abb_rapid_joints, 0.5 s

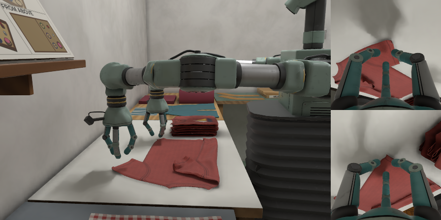R joints 95 11 -102 67 -111 97 17, 592 -51 41, -1 0 -100, -99 -13 0, 31, tips 0 -24 147, 20 12 147, -20 12 147. L joints 96 28 -102 56 -113 103 -23, 641 263 64, 0 0 -100, 95 -31 0, 30, tips 0 23 147, 20 -11 147, -20 -12 146. Torso joints 249. Base. Camera 305 1071 368, 22 -96 -20, -98 -22 -2
T_ROB_R: MoveAbsJ [94.8,11.4,-102.4,67.2,-110.8,97.5,17.4], vmax, fine, tool0;
T_ROB_R: g_MoveTo 30.8;
T_ROB_R: Set_thumb [0.0,-23.5,146.9];
T_ROB_R: Set_index [20.1,11.9,146.9];
T_ROB_R: Set_middle [-20.0,12.0,146.8];
T_ROB_L: MoveAbsJ [95.8,28.2,-101.7,56.4,-113.0,102.9,-22.8], vmax, fine, tool0;
T_ROB_L: g_MoveTo 30.1;
T_ROB_L: Set_thumb [0.0,22.9,146.7];
T_ROB_L: Set_index [20.0,-11.4,146.9];
T_ROB_L: Set_middle [-20.1,-11.6,146.4];
Set_torso [248.9];
Set_base [0.0,0.0,0.0];

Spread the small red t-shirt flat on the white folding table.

T_ROB_R: MoveAbsJ [94.3,9.0,-102.3,62.6,-111.2,98.4,22.9], vmax, fine, tool0;
T_ROB_R: g_MoveTo 29.8;
T_ROB_R: Set_thumb [0.0,-23.2,147.2];
T_ROB_R: Set_index [19.6,11.6,146.9];
T_ROB_R: Set_middle [-19.5,11.5,146.8];
T_ROB_L: MoveAbsJ [93.4,25.1,-100.6,48.9,-113.7,102.6,-9.7], vmax, fine, tool0;
T_ROB_L: g_MoveTo 29.7;
T_ROB_L: Set_thumb [0.0,22.8,146.8];
T_ROB_L: Set_index [19.8,-11.4,146.9];
T_ROB_L: Set_middle [-19.8,-11.3,146.4];
Set_base [-0.1,0.0,0.0];
